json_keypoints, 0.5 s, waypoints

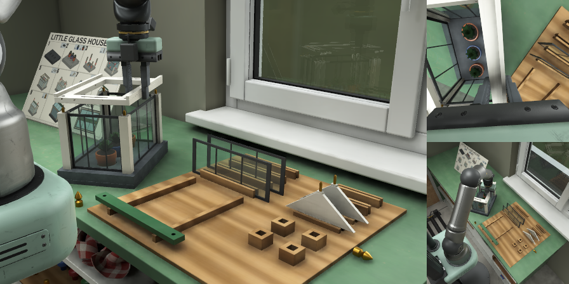R 484 287 972, 0 -1 -100, 58 -82 0, 26. Camera -117 -582 1209, 66 68 -32, 72 -69 0
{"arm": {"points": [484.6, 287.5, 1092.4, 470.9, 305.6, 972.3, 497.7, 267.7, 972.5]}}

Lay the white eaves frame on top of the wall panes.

{"arm": {"points": [484.1, 291.2, 1087.0, 477.9, 299.4, 967.0, 489.7, 282.7, 967.1]}}
